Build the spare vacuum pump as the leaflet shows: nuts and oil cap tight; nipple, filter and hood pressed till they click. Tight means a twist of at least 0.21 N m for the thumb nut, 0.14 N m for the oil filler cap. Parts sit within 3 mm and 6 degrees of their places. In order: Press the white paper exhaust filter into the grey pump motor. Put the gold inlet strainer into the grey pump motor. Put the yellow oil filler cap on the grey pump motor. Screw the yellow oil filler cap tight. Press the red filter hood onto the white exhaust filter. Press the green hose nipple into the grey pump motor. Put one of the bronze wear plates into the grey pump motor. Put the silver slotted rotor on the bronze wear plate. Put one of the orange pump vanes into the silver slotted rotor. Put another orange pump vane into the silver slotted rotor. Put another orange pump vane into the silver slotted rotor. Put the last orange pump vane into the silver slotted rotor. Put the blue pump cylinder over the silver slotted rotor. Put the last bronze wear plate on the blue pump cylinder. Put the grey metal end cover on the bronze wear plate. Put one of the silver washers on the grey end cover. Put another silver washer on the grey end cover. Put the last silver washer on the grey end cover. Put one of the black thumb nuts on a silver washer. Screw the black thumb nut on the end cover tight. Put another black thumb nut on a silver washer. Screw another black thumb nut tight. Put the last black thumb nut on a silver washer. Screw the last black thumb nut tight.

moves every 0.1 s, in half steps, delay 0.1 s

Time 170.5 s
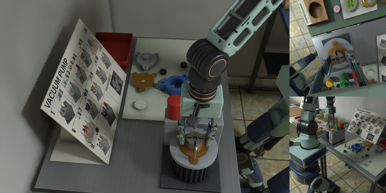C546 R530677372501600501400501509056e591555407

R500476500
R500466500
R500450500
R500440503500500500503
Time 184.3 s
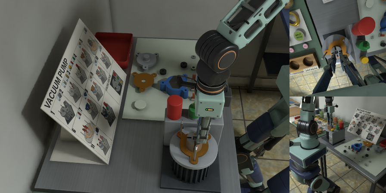C546 R533671372500600500510500600016e598552407

R499472502
R502462501
R503452503
R504446511
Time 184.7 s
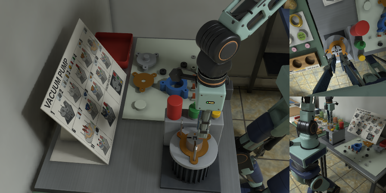C546 R533663373500600500510500600016e602551409

R505452539
R507466568
R505484582
R503498588
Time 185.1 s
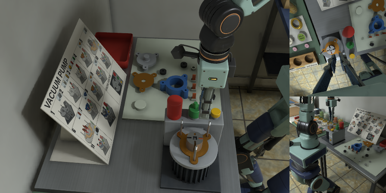C546 R534655383500600499510501600016e608549412

R503502588
R504500586
R504500586
R504502586
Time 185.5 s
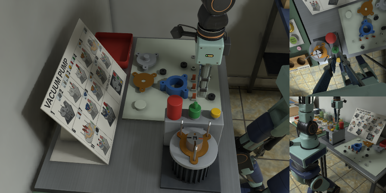C546 R535656405500600499510501600016e614548416

R503502585
R501504586
R503508588
R506514585
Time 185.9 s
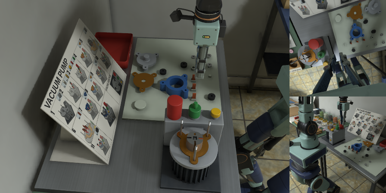C546 R536656421500600499510501600016e615547418

R508534570
R508556558
R506572545
R507578538
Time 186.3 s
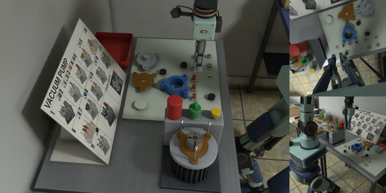C546 R537668437501600499510501600016e608549421

R506580532
R508580528
R506584524
R503586518
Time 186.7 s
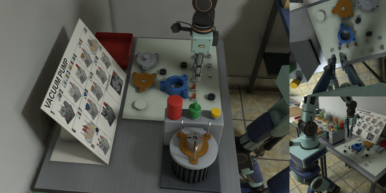C546 R539686443501600499510501600016e596552424

R501578508
R500566500
R501552498
R501540498
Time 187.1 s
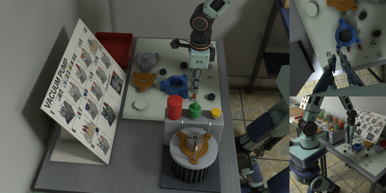C546 R539701444501600500510500600016e585558427

R501528498
R501518498
hold
R500502500
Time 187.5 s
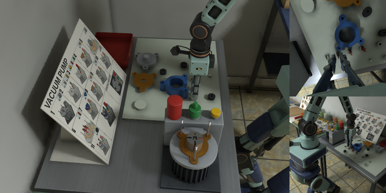C546 R539705444501600500510500600016e582560428

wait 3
R499500502500500500496
hold
R500500503
hold
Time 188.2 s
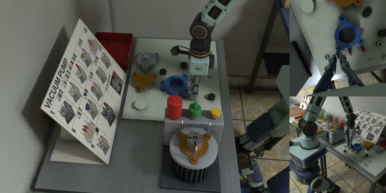C546 R539705444500600500510500600012e581560428

hold
R500498500
hold
R500500500500500500503
hold
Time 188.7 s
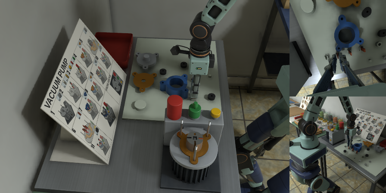C546 R539705444500600500510500600012e581560428

R499500502500500500496
hold
R500500500
hold
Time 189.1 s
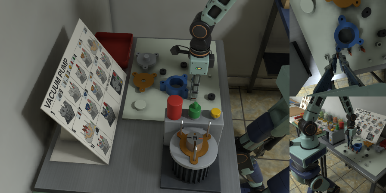C546 R539705445500600500510500600008e581560428

hold
R500500500500500500492
hold
hold
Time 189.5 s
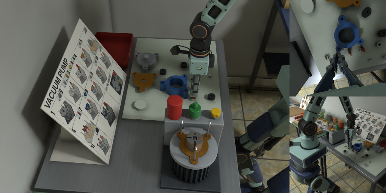C546 R539705444500600500510500600003e581560428

hold
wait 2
R499492502
R497484503
R499472502
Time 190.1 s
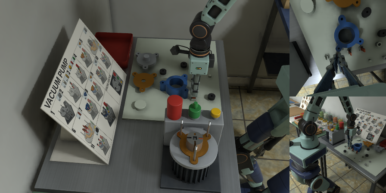C546 R539704445500600500510500600003e583559428

R501462498500498500500
R503450497
R503440497
R500426494
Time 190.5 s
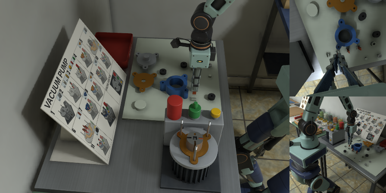C546 R539695444500600500509500600003e591554426

R498418493
R498418493
R500420494
R500418494
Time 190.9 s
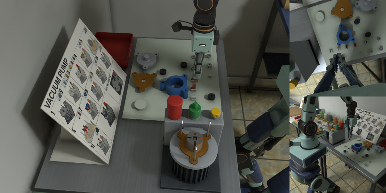C546 R539677443500600500509500600003e605550422

R498416493
R496414489
R496418480
R493438459
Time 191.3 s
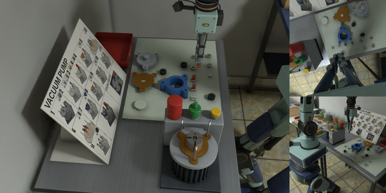C546 R538658441500600500509500600003e615547420

R486460437
R481482422
R483496413
R484502415
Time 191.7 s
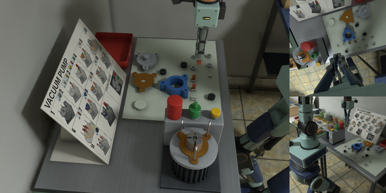C546 R536650427500600500509500600003e617547418

R483502416
R482502415
R481502412
R481502412
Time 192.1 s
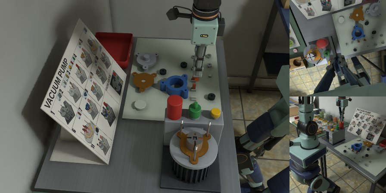C546 R532651408501600500509500600003e612548416

R482502415
R483500416
R486502419
R485506417
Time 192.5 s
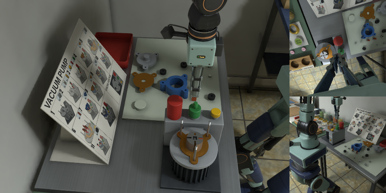C546 R528651389501600500509500600003e606549412

R483514422
R488532441
R492548464
R498550485
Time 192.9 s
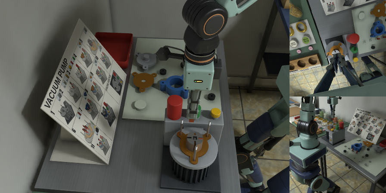C546 R525654375501600500509500600003e600551409

R500540497
R502528501
R500516500
R503508500
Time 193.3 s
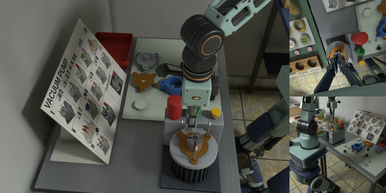C546 R525664373500600500509500600003e595553407

hold
R500500500
hold
hold
hold
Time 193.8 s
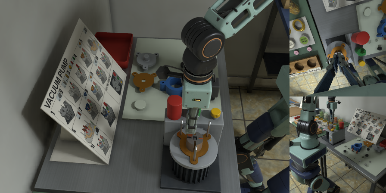C546 R525665373500600500509500600003e595553407

hold
R498500499
R497500497
R497502497
R498504499
R500506500
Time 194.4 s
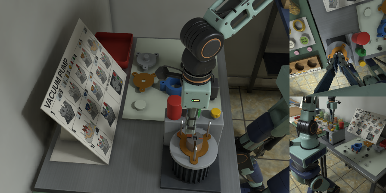C546 R525665373500600500509500600003e595553407

R500508500
R500508500
R500508500
R500508500
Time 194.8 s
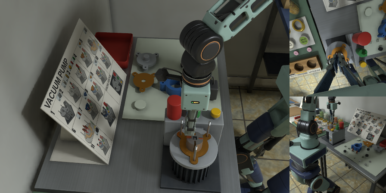C546 R525666373500600500509500600003e594554407

R500510500
R500508500
R500508500
R501508498
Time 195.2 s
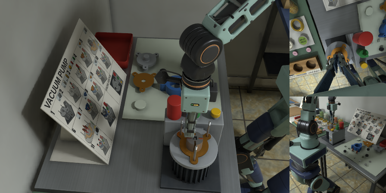C546 R525668373500600500509500600003e593554407

R503508500
R502508501
R500510500
R500510500
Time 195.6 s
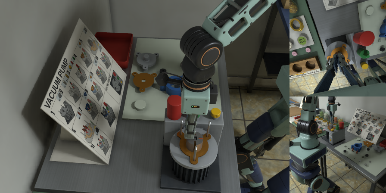C546 R525670373500600500509500600003e592554406

R500508500
R500504500
hold
hold
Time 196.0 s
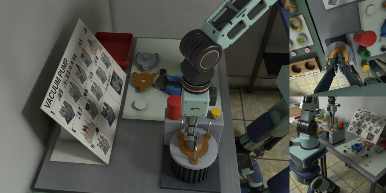C546 R525672373500600500509500600003e592555406

R500500500500500500514
R500500500500500500510
hold
hold
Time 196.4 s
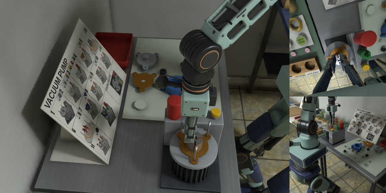C546 R525672373500600500509500600016e592555406

hold
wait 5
R500494500
R499486502
R500474500
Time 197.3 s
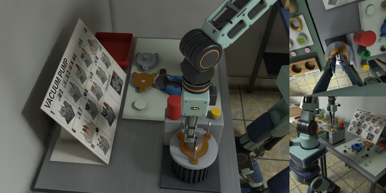C546 R525670373500600500509500600016e592554406

R501466498
R500454500
R501444508
R507450535
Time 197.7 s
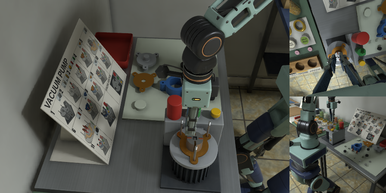C546 R525660374500600500509500600016e597552408

R514464560
R517480578
R518496582
R517502587
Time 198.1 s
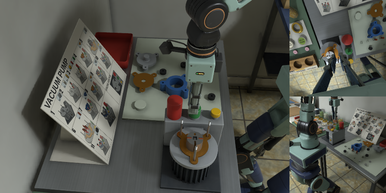C546 R528655389500600499509501600016e606549413

R517502587
R517504587
R518504585
R520502584
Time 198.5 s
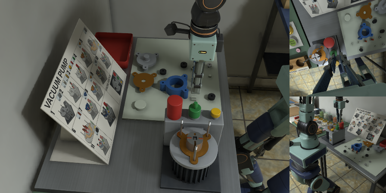C546 R532656408500600499509501600016e611548416

R518500582
R518502582
R515506580
R515520577
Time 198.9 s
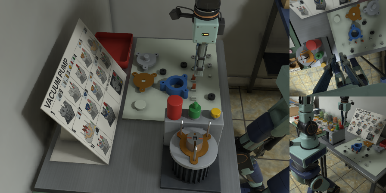C546 R536657426500600499509501600016e615547419

R513538570
R511554563
R508564558
R505568558
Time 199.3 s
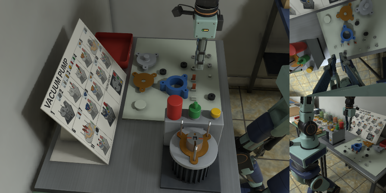C546 R539668440500600499509501600016e609549421

R505570558
R505566555
R508566552
R506570542
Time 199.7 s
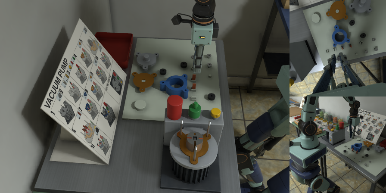C546 R540683453501600499509501600016e598552426

R504574532
R501570520
R501562508
R502550501
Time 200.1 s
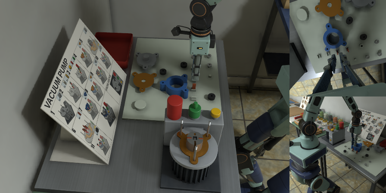C546 R540697457501600499509501600016e588556431

R501540498
R501526498
R501518498
hold
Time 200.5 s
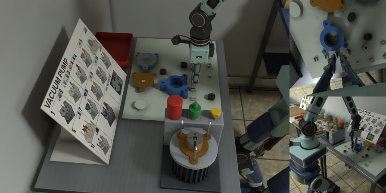C546 R541705457501600499509500600016e582560434

hold
hold
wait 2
R500500497500500500496
R500500497500500500493
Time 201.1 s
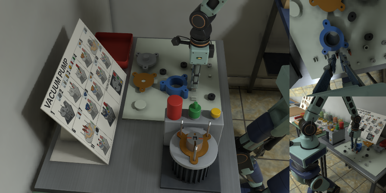C546 R541705457500600500509500600016e582561434

R500500497
hold
hold
hold
R500500500500500500492
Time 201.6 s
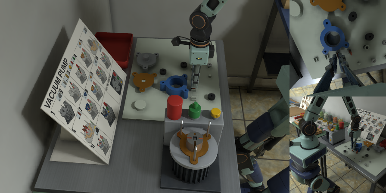C546 R540705457500600500509500600008e582561434

hold
hold
hold
hold
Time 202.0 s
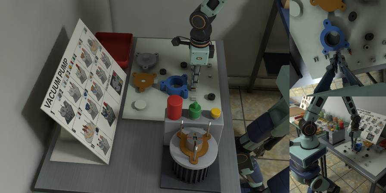C546 R540705457500600500509500600003e582561434

hold
R500492500
R498484499
R500472497
R501462498
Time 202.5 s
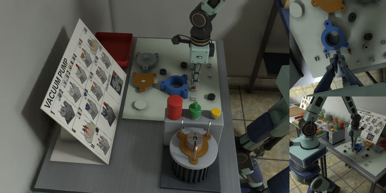C546 R540702456500600500509500600003e584559432

R501448498500496500500
R500438497500488500500
R498428496500480500500
R497424495498472499500
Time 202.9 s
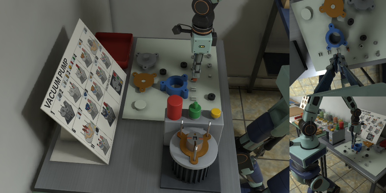C546 R540688456499600500501500600003e595553429

R497418495500468497500
R497414495501468498500
R498414493500468500500
R498414490498468499500
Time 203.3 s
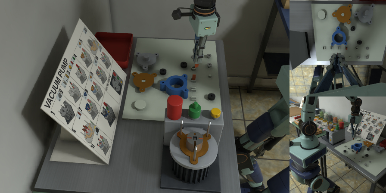C546 R540669454500600500476500597003e607549425

R496416486498466499500
R496422480498466499500
R495442466500466500500
R492460451500466500500
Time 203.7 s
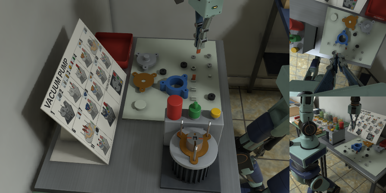C546 R539653449500600500453500588003e615547422

R490480433500468500500
R488494420498468499500
R486500413498468499500
R484502412500468500500
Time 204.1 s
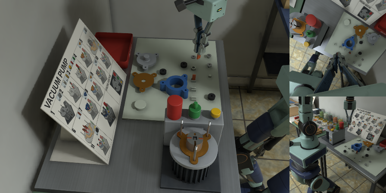C546 R537650433500600500432500574003e617547419

R489504413500468500500
R490504411497468500500
R489502413497466500500
R487500414499468502500
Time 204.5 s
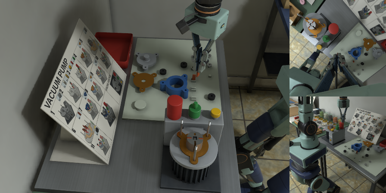C546 R534651414500600500416500555003e616547418

R489500416500468500500
R490500417498468499500
R490502414497468500500
R489504416499468502500
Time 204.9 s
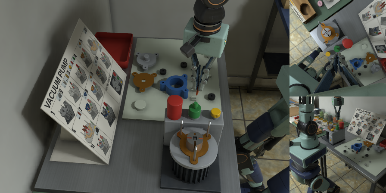C546 R532651395501600500405500533003e611548415

R487506417499468502500
R491512423498470499500
R493528444498478499500
R495542463499488502500
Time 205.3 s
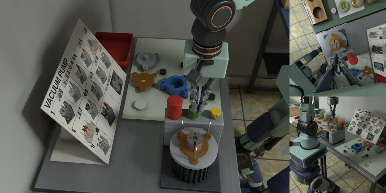C546 R530654379501600501401501512003e603550412

R497546482
R501540496
R500530500
R500520500
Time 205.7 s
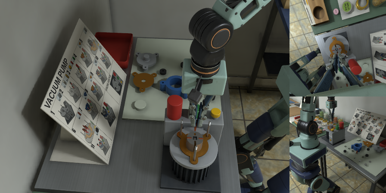C546 R530663376500600500400500510003e599551411

hold
hold
hold
hold
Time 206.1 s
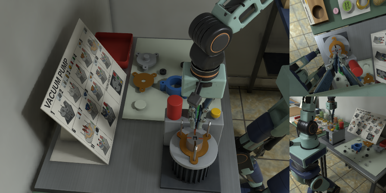C546 R530664376500600500400500510003e599552411

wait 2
R502502501
hold
R500504500
R500506500
R500508500
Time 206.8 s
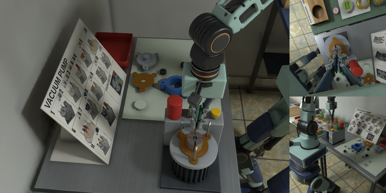C546 R530665376500600500400500510003e598552411

R500508500
R501508498
R501510498
R500510500
